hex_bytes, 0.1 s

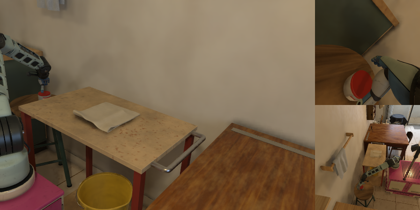R -684 607 1553, 1 100 0, -36 0 93, 81, tips 12 -29 91, 18 108 92, 3 108 93, -11 108 90, -25 103 72. Camera 1304, 4 38 92, 100 -10 0

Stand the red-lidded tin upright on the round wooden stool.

7FF7FF885800800800000800800800800800800800800800800800800800800800
